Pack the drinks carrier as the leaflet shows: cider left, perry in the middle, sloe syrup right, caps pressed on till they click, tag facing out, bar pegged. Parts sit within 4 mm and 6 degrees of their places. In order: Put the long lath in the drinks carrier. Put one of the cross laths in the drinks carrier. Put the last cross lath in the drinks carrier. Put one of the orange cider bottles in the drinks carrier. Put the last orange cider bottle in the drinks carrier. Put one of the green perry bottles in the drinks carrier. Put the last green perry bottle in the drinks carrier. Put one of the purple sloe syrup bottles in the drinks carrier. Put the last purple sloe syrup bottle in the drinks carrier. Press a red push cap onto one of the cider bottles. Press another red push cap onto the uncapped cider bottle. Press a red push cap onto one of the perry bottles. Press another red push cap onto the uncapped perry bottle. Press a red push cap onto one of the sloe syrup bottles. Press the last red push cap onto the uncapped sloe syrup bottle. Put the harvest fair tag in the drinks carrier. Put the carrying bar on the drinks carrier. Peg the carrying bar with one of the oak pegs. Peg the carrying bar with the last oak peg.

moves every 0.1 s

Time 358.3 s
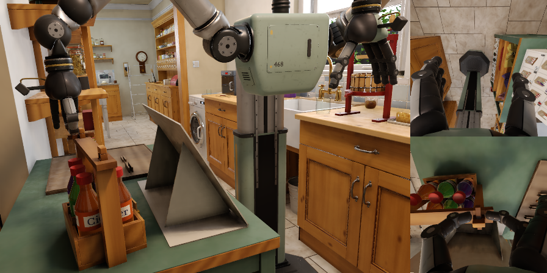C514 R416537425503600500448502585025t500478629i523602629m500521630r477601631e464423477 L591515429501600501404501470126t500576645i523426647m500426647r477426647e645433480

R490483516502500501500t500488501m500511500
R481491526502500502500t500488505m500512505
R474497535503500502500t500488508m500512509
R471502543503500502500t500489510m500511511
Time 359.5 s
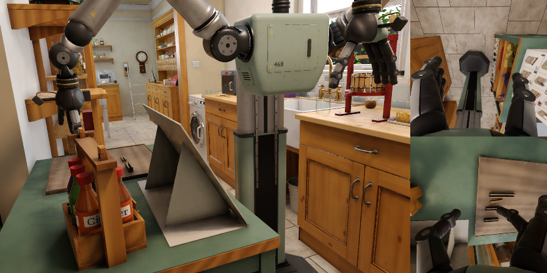C514 R396550474491598516448482583066t500457641i523602629m500541642r477601631e459425482 L591515429501600501404501470126t500576645i523426647m500426647r477426647e645433480

R506531543504500503500
R506531544504499503500
R505531544504499503500
R505531541503500503500
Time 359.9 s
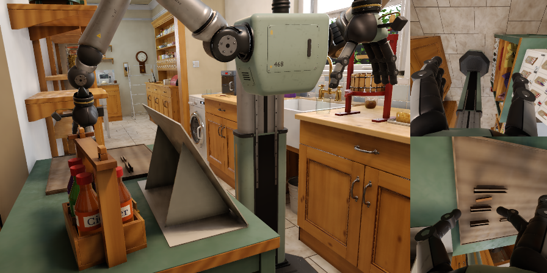C514 R398564493487597522448475581066t500458641i523602629m500541642r477601631e453431482 L591515429501600501404501470126t500576645i523426647m500426647r477426647e645433480

R505529536503500503500
R504526524502500502500
R502522511501500501500
R501513504
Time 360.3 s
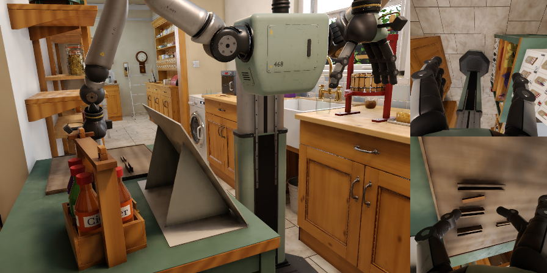C514 R398576504485596525449471581066t500458641i523602629m500541642r477601631e446439482 L591515429501600501404501470126t500576645i523426647m500426647r477426647e645433480

hold
hold
hold
hold
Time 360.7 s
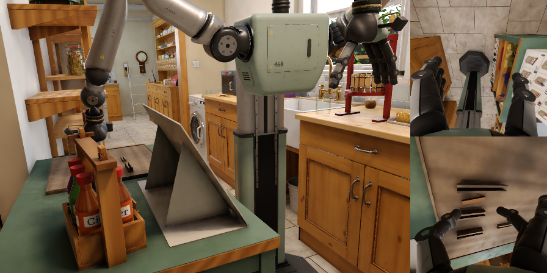C514 R399577504484596525449471581066t500458641i523602629m500541642r477601631e446440482 L591515429501600501404501470126t500576645i523426647m500426647r477426647e645433480

hold
hold
R500508501
R500516501
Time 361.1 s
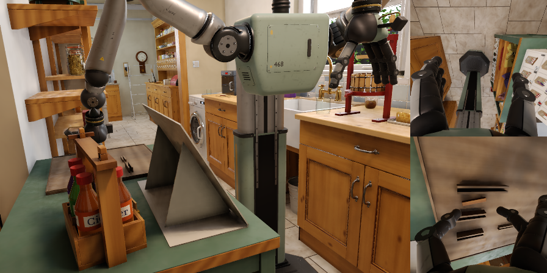C514 R399580504485596525449471581066t500458641i523602629m500541642r477601631e445441482 L591515429501600501404501470126t500576645i523426647m500426647r477426647e645433480

R500517501
R499514501
R498508505
R497503509
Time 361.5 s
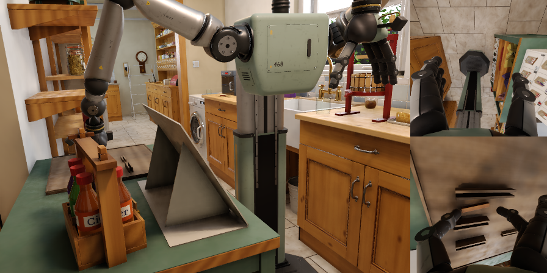C514 R397585505485596525449471581066t500458641i523602629m500541642r477601631e442447482 L591515429501600501404501470126t500576645i523426647m500426647r477426647e645433480

R495500512
R494500513
R493500514
R493500514
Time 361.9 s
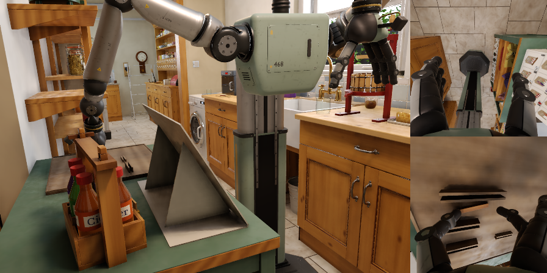C514 R394586510485596525449471581066t500458641i523602629m500541642r477601631e441449483 L591515429501600501404501470126t500576645i523426647m500426647r477426647e645433480

R493499514
R493498514
R493499514
R494500514
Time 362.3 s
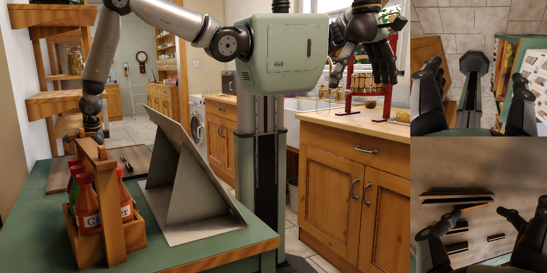C514 R391586516485596525449471581066t500458641i523602629m500541642r477601631e439450484 L591515429501600501404501470126t500576645i523426647m500426647r477426647e645433480

R494499514
R493499513
R493499514
R494499514
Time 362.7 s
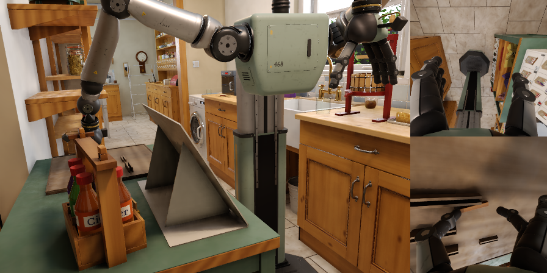C514 R387586521485596525449471581066t500458641i523602629m500541642r477601631e438453485 L591515429501600501404501470126t500576645i523426647m500426647r477426647e645433480

R494499513
R495497511
R497490506
R500482502
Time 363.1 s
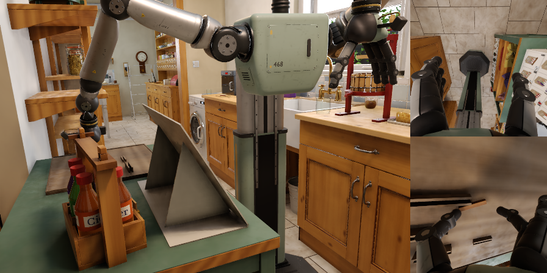C514 R385583524485596525449471581066t500458641i523602629m500541642r477601631e438453485 L591515429501600501404501470126t500576645i523426647m500426647r477426647e645433480

R502479500
R503480499
R502488499
hold
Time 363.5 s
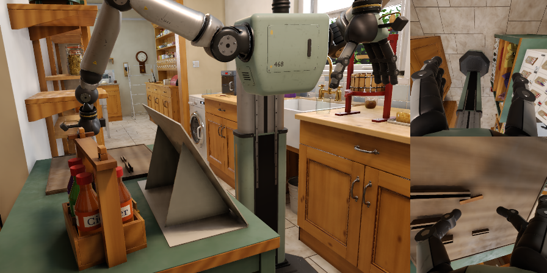C514 R386576523484596525449471581066t500458641i523602629m500541642r477601631e441447484 L591515429501600501404501470126t500576645i523426647m500426647r477426647e645433480

R500499501
hold
hold
hold
hold
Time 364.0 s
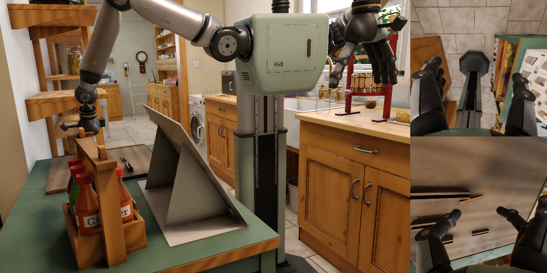C514 R386576523484596525449471581066t500458641i523602629m500541642r477601631e441447484 L591515429501600501404501470126t500576645i523426647m500426647r477426647e645433480

hold
hold
R499500503498508500500t500503495m500496495
R498500504497517499500t500507491m500493491
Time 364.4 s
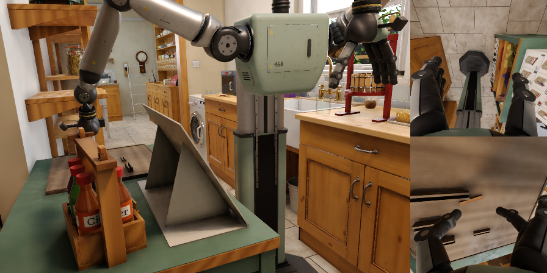C514 R385577524487596524456472585061t500460639i523602629m500538640r477601631e440448485 L591515429501600501404501470126t500576645i523426647m500426647r477426647e645433480

R498499504496522498500t500509488m500490489
R498499504495524498500t500509492m500490493
R497500504495527499500t500506495m500490496
R497500504494529499500t500504498m500490499
